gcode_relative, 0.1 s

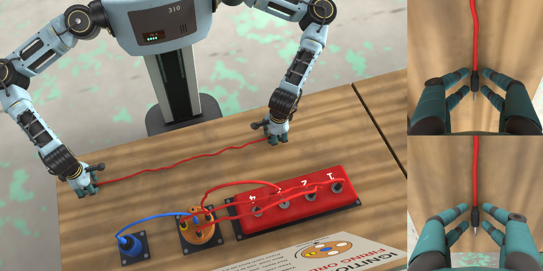R 432 -385 819, 0 0 -100, 100 0 0, 23, tips 18 -20 131, 19 20 131, -19 19 131, -19 -19 131. L 436 271 817, -1 0 -100, -100 0 1, 21, tips 19 19 130, 19 -18 130, -19 -18 130, -19 18 130. Base. Camera 907 -48 1878, -45 7 -89, 27 96 -6

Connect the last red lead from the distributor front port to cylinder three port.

T1 G91 G1 X-0.3 Y-0.1 Z-0.9 A0.0 B0.0 C0.0 S17.0
T2 G91 G1 X-0.5 Y0.1 Z-0.4 A0.0 B0.0 C0.0 S15.3
T2 M100 (thumb) 0.0 -2.6 -1.0
T2 M100 (index) 0.0 4.2 -1.7
T2 M100 (middle) 0.0 4.2 -1.7
T2 M100 (ring) 0.0 -4.3 -1.6
